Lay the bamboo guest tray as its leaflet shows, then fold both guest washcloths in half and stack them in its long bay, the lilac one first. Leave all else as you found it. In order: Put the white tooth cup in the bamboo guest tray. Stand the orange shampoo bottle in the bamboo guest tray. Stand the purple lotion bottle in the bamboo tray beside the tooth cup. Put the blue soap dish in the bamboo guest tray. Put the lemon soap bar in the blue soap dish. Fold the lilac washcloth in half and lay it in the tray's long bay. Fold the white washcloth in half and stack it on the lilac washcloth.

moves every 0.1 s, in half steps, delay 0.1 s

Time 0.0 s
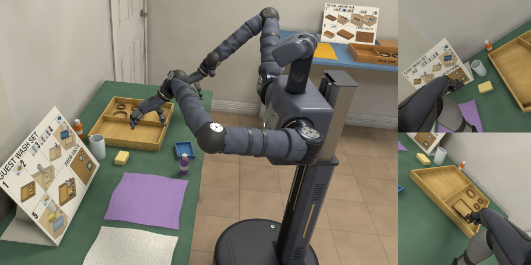C533 R503710653500600500400500491096t515488623i521606624m504606625r487607622l472604602e588615677 L465689555500600500600500509096t515512623i521394624m504394625r487393622l472396602e521654483

hold
R500496500 L500496500
R500490500e500490500 L500490500e500490500
R500480500e499478502 L500478500e500478500
R501470498e499468502 L501468498e500468500
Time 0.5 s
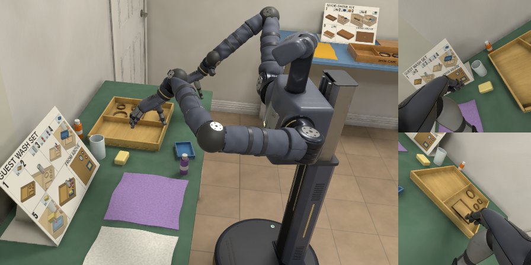C533 R503709653500600500400500491096t515488623i521606624m504606625r487607622l472604602e589614677 L465687555500600500600500509096t515512623i521394624m504394625r487393622l472396602e521653483

R501460498e501462498 L501462498e500462500
R500450500e505456497 L501454498e500458500
R500450500e504454495 L500450500e502454501
R502456501e501456498 L500454500e500456500
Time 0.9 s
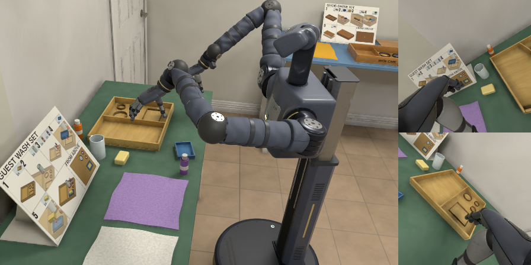C533 R503699653500600500400500491096t515488623i521606624m504606625r487607622l472604602e589605676 L465678555500600500600500509096t515512623i521394624m504394625r487393622l472396602e521645483

R502458501e500458500 L500458500e500458500
R500458500e500458500 L500458500e500458500
R500456500e500458500 L500458500e500458500
R500456500e500458500 L500458500e500458500
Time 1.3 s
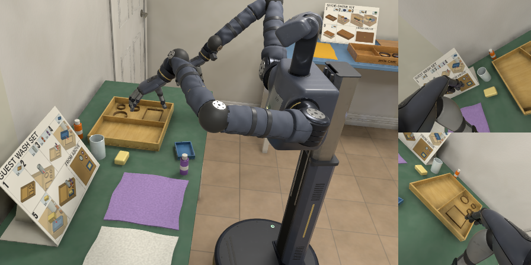C533 R503690653500600500400500491096t515488623i521606624m504606625r487607622l472604602e589596676 L465668555500600500600500509096t515512623i521394624m504394625r487393622l472396602e521635484

R500456500e500458500 L501458498e500458500
R500460500e497458500 L501460498e500460500
R500460500e497458500 L500458500e500458500
R500458500e500458500 L500458500e500458500
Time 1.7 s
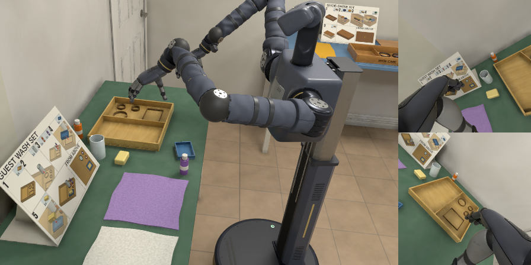C533 R503680653500600500400500491096t515488623i521606624m504606625r487607622l472604602e589586676 L465659555500600500600500509096t515512623i521394624m504394625r487393622l472396602e521626483

R500456500e500458500 L500456500e500458500
R500458500e500458500 L500458500e500458500
R501460498e500460500 L500460500e500458500
R501462498e500460500 L500462500e500460500
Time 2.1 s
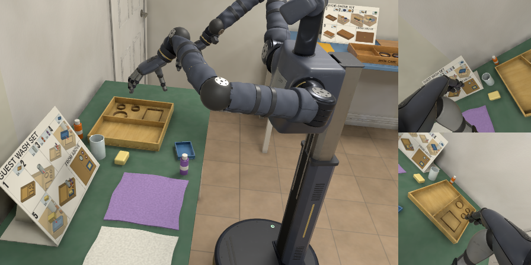C533 R503671653500600500400500491096t515488623i521606624m504606625r487607622l472604602e589577676 L465650555500600500600500509096t515512623i521394624m504394625r487393622l472396602e521617484

R500460500e500460500 L500460500e500460500
R500460500e500460500 L501460498e500460500
R500460500e500460500 L501460498e500462500
R500460500e500460500 L500460500e500460500
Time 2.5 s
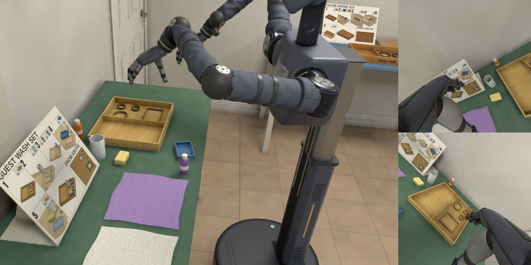C533 R503662653500600500400500491096t515488623i521606624m504606625r487607622l472604602e589568676 L465641555500600500600500509096t515512623i521394624m504394625r487393622l472396602e521608484

R500462500e499462502 L500464500e500462500
R500470500e495466506 L500470500e498466499
R500482500e495478506 L500482500e500476497
Re497490503 L500492500
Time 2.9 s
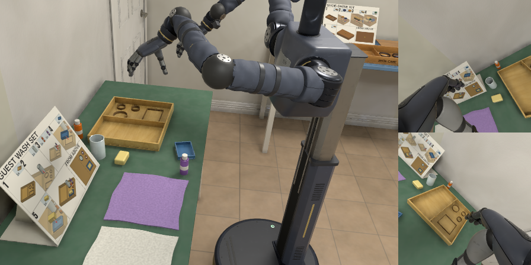C533 R503655653500600500400500491096t515488623i521606624m504606625r487607622l472604602e589560676 L465634555500600500600500509096t515512623i521394624m504394625r487393622l472396602e521600483

hold
hold
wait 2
Rr500499500
Ri501500500m501500500r500482501l500495503
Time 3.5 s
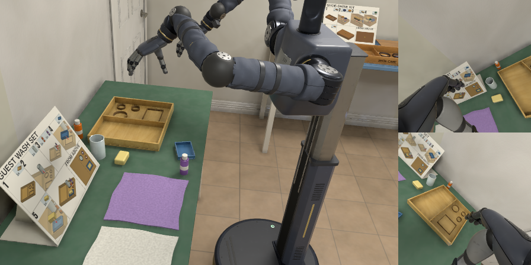C533 R503655653500600500400500491096t515488623i521606624m504606625r487607622l472604602e588559677 L465634555500600500600500509096t515512623i521394624m504394625r487393622l472396602e521598483

Ri502500500r501452490l503467506
Ri502500500m502500500r502438461l507440489
Rr502457449l507443460
Rr501483462l502471455
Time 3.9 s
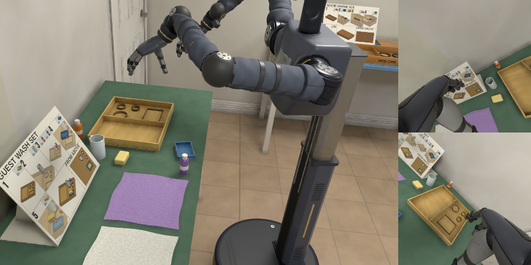C533 R503655653500600500400500491096t515488623i523605624m505606625r488557609l476568608e588559677 L465634555500600500600500509096t515512623i521394624m504394625r487393622l472396602e521598483

Rr501498481l500496471
Rl500502489
Rr500500495l501500496
Rr500500498 B507500503
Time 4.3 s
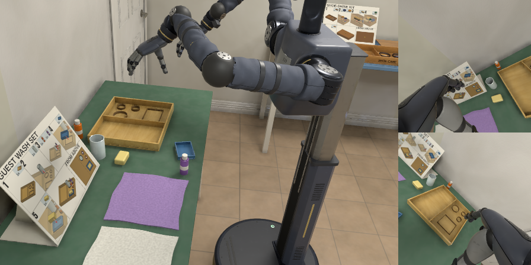C533 R503655653500600500400500491096t515488623i523606624m506606625r490540568l478539562e588559677 L465634555500600500600500509096t515512623i521394624m504394625r487393622l472396602e521598483

B520500508
B534500514
B546501519
B554501524
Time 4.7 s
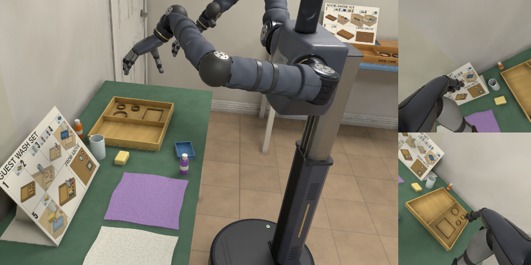C533 R495654651499600500401499489096t515488623i523606624m506606625r490540566l479539560e578559675 L459632552499600500599501511096t515512623i521394624m504394625r487393622l472396602e515598481

R491502495 L490506494 B558501524
B557501523
B551501522
B542501518
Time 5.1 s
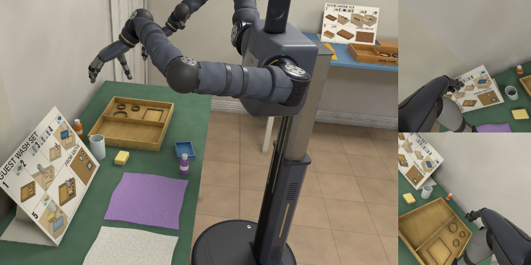C533 R462655638500600500402500482096t515488623i523606624m506606625r490540566l479539560e546559670 L433634537500600500598500518096t515512623i521394624m504394625r487393622l472396602e497598471

B529501512
L507494504 B515500505
hold
hold
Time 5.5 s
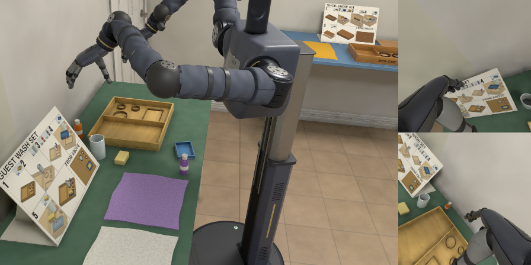C533 R445655630501600500403501478096t515488623i523606624m506606625r490540566l479539560e528559665 L420635528501600500597499522096t515512623i521394624m504394625r487393622l472396602e487598465

hold
hold
hold
hold
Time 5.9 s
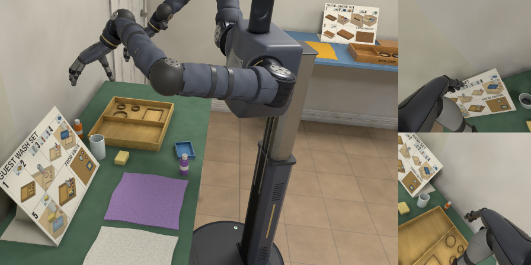C533 R448654631500600500402500478096t515488623i523606624m506606625r490540566l479539560e528559665 L423633529500600500598500522096t515512623i521394624m504394625r487393622l472396602e487598465

R500500500
L504498501
hold
hold
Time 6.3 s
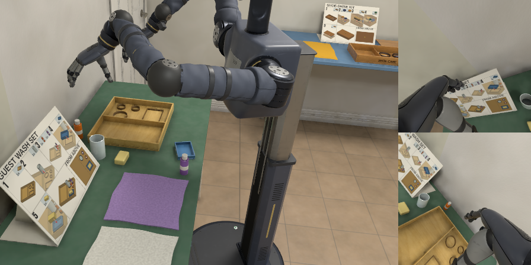C533 R447655631500600500402500478096t515488623i523606624m506606625r490540566l479539560e528559665 L422634529500600500598500522096t515512623i521394624m504394625r487393622l472396602e487598465

hold
R496502502500502500500
R496506507497504500500e501514511
R496510515496506499500e502526523
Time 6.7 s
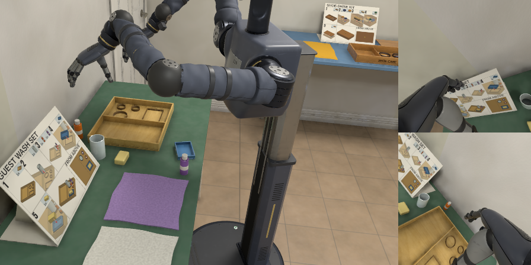C533 R447655631500600500402500478096t515488623i523606624m506606625r490540566l479539560e528559666 L422634529500600500598500522096t515512623i521394624m504394625r487393622l472396602e487598465

R492514519496508499500e501534527
R489520522496512499500e500540531
R485528524494514498500e499550536
R484534526493514499500e498560537
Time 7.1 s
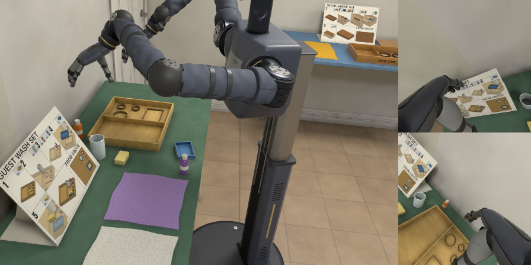C533 R445658635501600496401500485096t515488623i523606624m506606625r490540566l479539560e528566671 L422634529500600500598500522096t515512623i521394624m504394625r487393622l472396602e487598465

R484542523493516496500e493572539
R483550520493516496500e488580537
R479558516491518495500e484586534
R477566509492518494500e480592530
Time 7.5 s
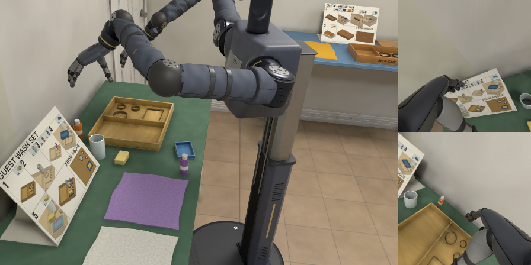C533 R441667640502599490400502496096t515488623i523606624m506606625r490540566l479539560e527581680 L422634529500600500598500522096t515512623i521394624m504394625r487393622l472396602e487598465

R476572498494516492500e471600522
R473576485494516492500e463604513
R471580476495516491500e456606505
R468582463496514492500
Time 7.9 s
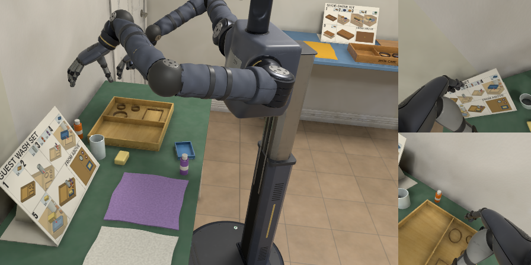C533 R436683639507598483401508509096t515488623i523606624m506606625r490540566l479539560e521603685 L422634529500600500598500522096t515512623i521394624m504394625r487393622l472396602e487598465

R467580449499512492500
R468576436501510493500e438596471
R465568426502508494500
R463558417504506495500
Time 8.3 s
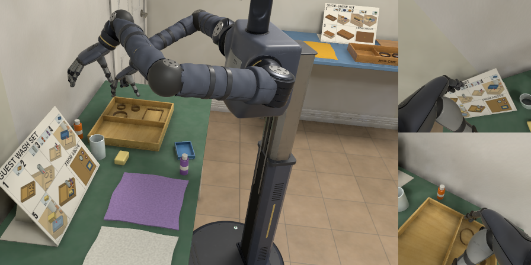C533 R429701629512597481403516518096t515488623i523606624m506606625r490540566l479539560e509626681 L422634529500600500598500522096t515512623i521394624m504394625r487393622l472396602e487598465

R468554408505506497500e431574442
R468542405508504499500e429560435
R466530404509502502500e433552431
R470522402510502503500e438546427
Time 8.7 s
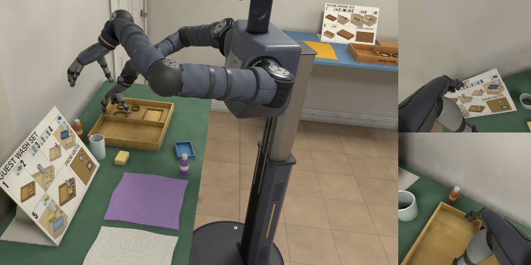C533 R421712609514598484404517523096t515488623i523606624m506606625r490540566l479539560e494642669 L422634529500600500598500522096t515512623i521394624m504394625r487393622l472396602e487598465

R473512404510500506500e442536425
R477504410510500506500e448526428
R479496417509500508500e454518430
R481492424509500511500e460512435
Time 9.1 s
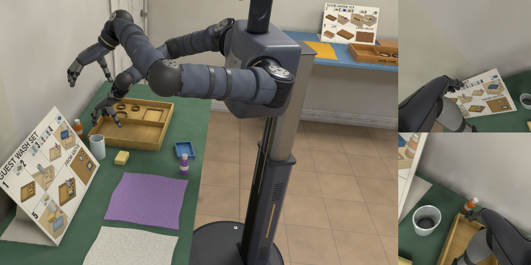C533 R415716589511599491404512524096t515488623i523606624m506606625r490540566l479539560e481650652 L422634529500600500597500522096t515512623i521394624m504394625r487393622l472396602e487598465

R484490432508500509500e466510440
R486488442506500508500e473506448
R490488453506500508500e478502458
R494490464505500507500e483500467
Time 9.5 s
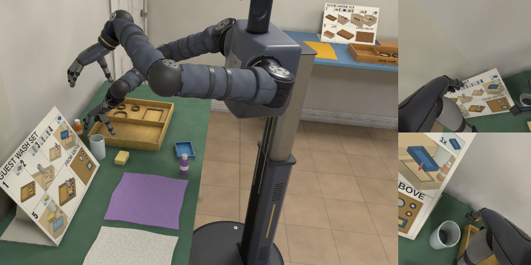C533 R411714574504600497403505525096t515488623i523606624m506606625r490540566l479539560e473652639 L422634529500600500598500522096t515512623i521394624m504394625r487393622l472396602e487598465

R496492473503500505500
R498494487
hold
R500500500
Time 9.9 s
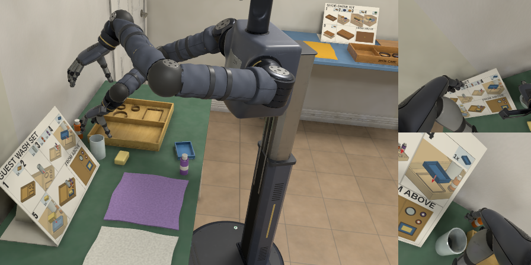C533 R410712568500600500403500525096t515488623i523606624m506606625r490540566l479539560e471652634 L422634529500600500598500522096t515512623i521394624m504394625r487393622l472396602e487598465

hold
hold
R500522503t500505501i500492501m500495500
R500544503t500512501i500487501m500488500
R502552501t500508501i501493501m500488500
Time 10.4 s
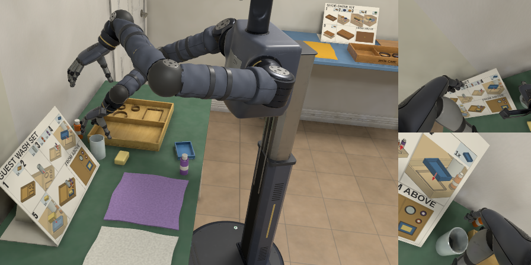C533 R410715568500600500403500525096t515491624i523600625m506603625r490540566l479539560e471653634 L422634529500600500598500522096t515512623i521394624m504394625r487393622l472396602e487598465

R500544500499500502500t500506500i501495500m500495500
R500528500i500499500
Rt500507501i500496500m500498500r500500499l500500499
Rt500502500i500499500r500501500
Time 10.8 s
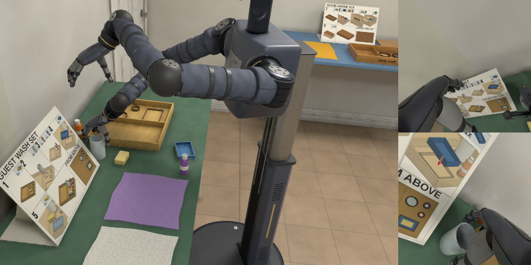C533 R410723568500600500403500525080t515499624i524593626m506595625r490540566l479539560e473657632 L422634529500600500598500522096t515512623i521394624m504394625r487393622l472396602e487598465

Rt500505500i500498500r500500499
Rt500501500i500498500m500497500r500500501
Rt500504500i500496500m500495500
Rt500504500i500496500m500495500
Ri500496500m500495500
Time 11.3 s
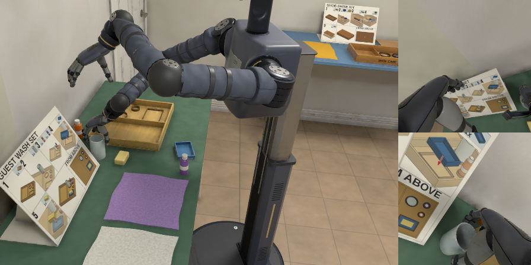C533 R410723568500600500403500525071t515504625i524590626m506591625r490540566l478539559e473657632 L422634529500600500598500522096t515512623i521394624m504394625r487393622l472396602e487598465

Rt500504500i500496500m500495500
Rt500504500i500496500m500495500
Ri500496500m500495500
Rt500504500i500496500m500495500
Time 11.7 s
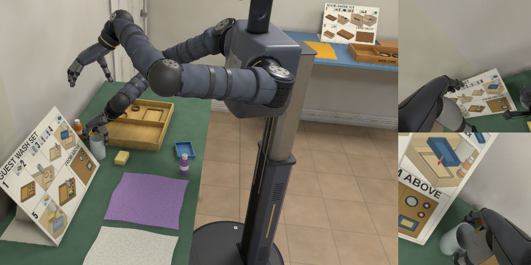C533 R410723568500600500403500525060t515509625i524585626m506584625r490540567l478539559e473657632 L422634529500600500598500522096t515512623i521394624m504394625r487393622l472396602e487598465

Rt500504500i500495500m500495500
Rt500499500i500495500m501500500
Rt500504500i500498500m500498500r500500499
Rt500513499i499496500m500495499r500500497l500501498
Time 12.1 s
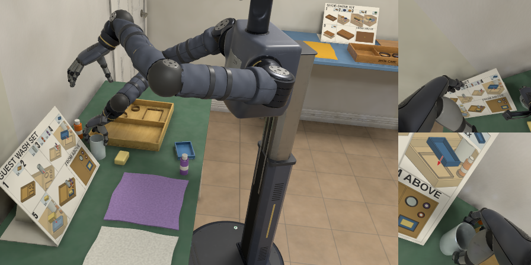C533 R410723568500600500403500525056t515510625i524580626m506581626r490540567l478539559e473657632 L422634529500600500598500522096t515512623i521394624m504394625r487393622l472396602e487598465

Rt501521497i499492499m500491498l501500497
Rt501521497i499491499m500490498r500500497l501501497
Rt501521496i499488498m500488497r500500497l501501498
Rt501521497r500500497l501501498
Rr500500497l500500498
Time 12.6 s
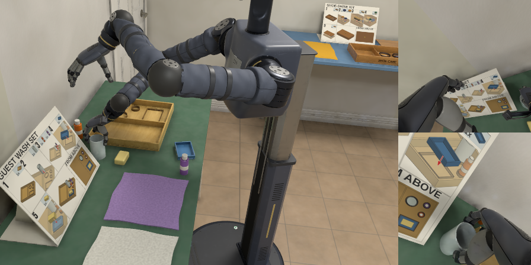C533 R410723568500600500403500525053t515512624i524580625m506580625r490540562l479540556e473657632 L422634529500600500598500522096t515512623i521394624m504394625r487393622l472396602e487598465

Ri499490499r500500497l500500498
R500496500
R500478503t502522497r500501497l500501498
R502454510e493476520
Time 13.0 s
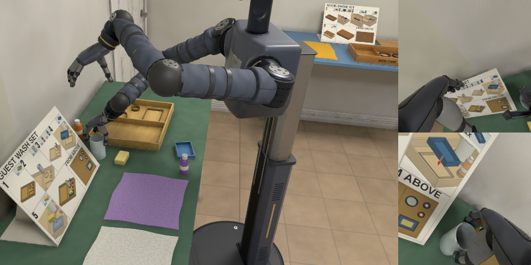C533 R410722568500600500403500525053t515512624i524580625m506579625r490540559l479540553e473657632 L422634529500600500598500522096t515512623i521394624m504394625r487393622l472396602e487598465

R507436538500502500500e500464544
R513430568500504500500e513460568
R517438598500506500500r500501499l500501499e529460587
R520450616498508499500e542460593
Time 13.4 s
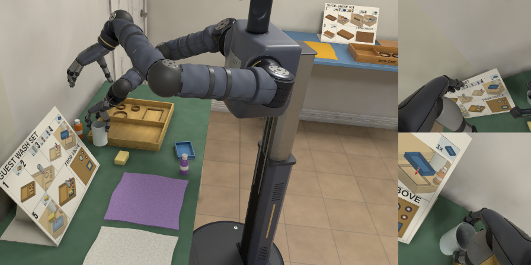C533 R411709579499600500404499527053t515512624i524580625m506579625r490541557l478541552e473650641 L422634528500600500598500522096t515512623i521394624m504394625r487393622l472396602e487598465

R518464625500508497500e552456593
R518476628501508498500r499502499e557452587
R515488628500506500500
R514498629500506500500
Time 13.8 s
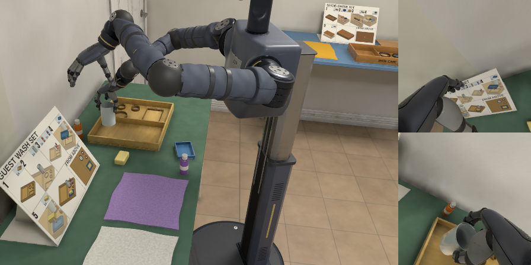C533 R415702606500600500406500533053t515512624i524580625m506579625r490542556l478542551e484641661 L422634529500600500598500522096t515512623i521394624m504394625r487393622l472396602e487598465

R514510629501506498500
R511522627501506498500
R509534617500504500500
R506544605500504500500
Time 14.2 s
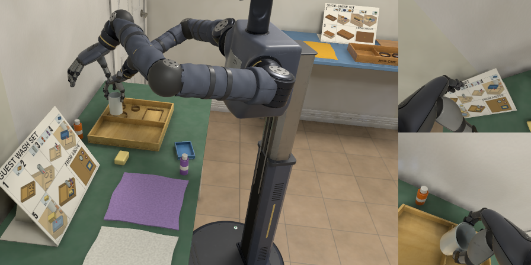C533 R418706635500600500407500537053t515512624i524580625m506579625r490543556l478542551e498632675 L422634529500600500598500522096t515512623i521394624m504394625r487393622l472396602e487598465

R505548572
R502542538
R501524514
hold
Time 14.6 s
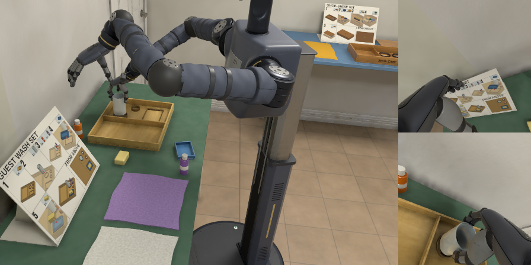C533 R418715648501600500407501538053t515512624i524580625m506579625r490543556l478542551e503631678 L422634529500600500598500522096t515512623i521394624m504394625r487393622l472396602e487598465

hold
hold
hold
hold
R498502499
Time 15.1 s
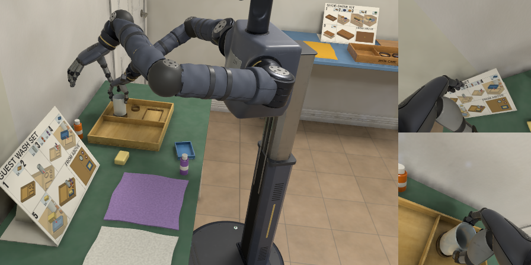C533 R419716648501600500407501538053t515512624i524580625m506579625r490543556l478542551e503631678 L422634529500600500598500522096t515512623i521394624m504394625r487393622l472396602e487598465

R499506502
R499508502
R499508502
R500510500
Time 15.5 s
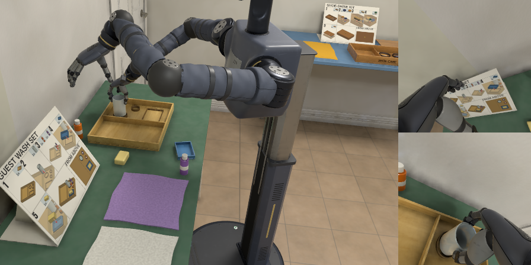C533 R418717648501600500407501538053t515512624i524580625m506579625r490543556l478542551e503632677 L422634529500600500598500522096t515512623i521394624m504394625r487393622l472396602e487598465

R500510500
R501510498
R502510501
R500510500
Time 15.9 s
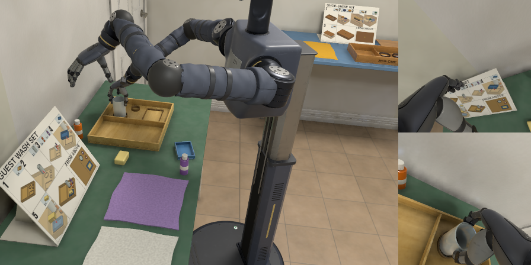C533 R418720648501600500407501538053t515512624i524580625m506579625r490543556l478542551e502633677 L422634529500600500598500522096t515512623i521394624m504394625r487393622l472396602e487598465

R500508500
hold
hold
hold
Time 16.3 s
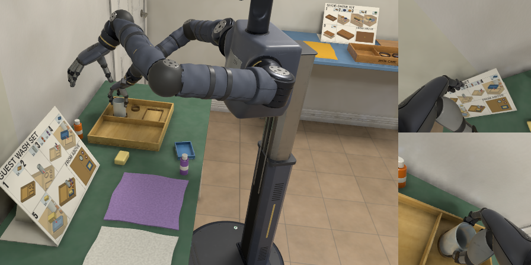C533 R418721649501600500407501538053t516512624i524580625m506579625r490543556l478542551e502634676 L422634529500600500598500522096t515512623i521394624m504394625r487393622l472396602e487598465

Rt502521497m500490498
Rt501510499i499495499m500495499
Rt500499500i500501500m500501500
Rt500498500i500502500m500502500
Rt500498500i500503500m500503500
Rt500497500i500504500m500504500
Rt500493500i500508500m500508500r500498502l500499502
Rt500495500i500506500r500499504l500499503
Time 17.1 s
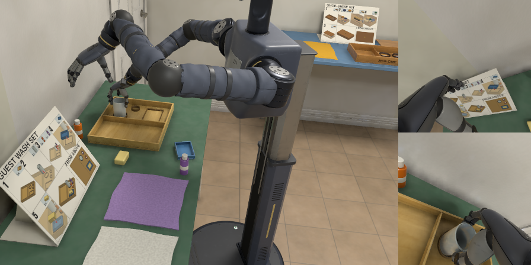C533 R418721649501600500407500538061t516508624i524584625m506583625r490543556l478542551e502634676 L422634529500600500598500522096t515512623i521394624m504394625r487393622l472396602e487598465

Rt500498500r501497505l501498505
Rr500499506l500499503
Rr500500504l501498504
R500486500r500501503
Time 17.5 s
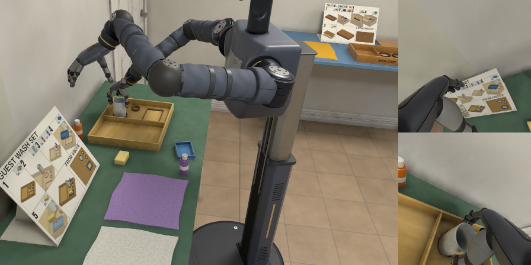C533 R418721649501600500407501538070t516504624i524589625m506589625r490540562l478540556e502634676 L422634529500600500598500522096t515512623i521394624m504394625r487393622l472396602e487598465

R500462500t499501500i500499500m500499500r500500503l501499503
R500446494t499510500i500490500m500491500e505470509
R499444486t500504500i500498500m500498500
R487452460500496500500t501510500i499495500m500496500r500500499l500501499
